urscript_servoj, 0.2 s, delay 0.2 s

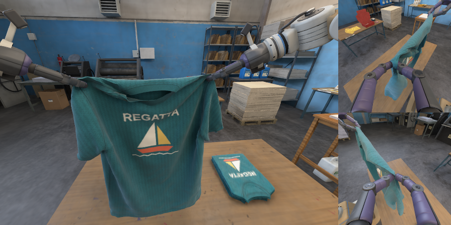R joints 150 52 -117 85 -43 45 -167, 483 -247 742, 50 71 -50, 82 -57 0, 0, tips 0 -8 147, 0 7 148. L joints 148 42 -115 94 -32 33 -149, 480 134 740, 49 -71 -50, -82 -57 0, 0, tips 0 6 147, 0 -9 148. Torso joints 701. Base. Head -13 24. Camera 106 -21 805, 89 -20 -41, -22 -98 0
servoj([2.6103, 0.9121, -2.0426, 1.4868, -0.7425, 0.7928, -2.9161]) # right
rq_move(255) # right
set_thumb([0.000, -0.008, 0.147]) # right
set_index([0.000, 0.007, 0.148]) # right
servoj([2.5849, 0.7357, -2.0140, 1.6424, -0.5561, 0.5799, -2.6052]) # left
rq_move(255) # left
set_thumb([0.000, 0.006, 0.147]) # left
set_index([0.000, -0.009, 0.148]) # left
set_torso([0.701])
set_base([0.000, 0.000, 0.0000])
set_head([-0.2215, 0.4175])

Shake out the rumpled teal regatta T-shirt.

set_thumb([0.000, 0.019, 0.131]) # right
set_index([0.000, -0.033, 0.121]) # right
set_thumb([0.000, -0.021, 0.130]) # left
set_index([0.000, 0.029, 0.122]) # left
set_head([-0.2215, 0.4188])
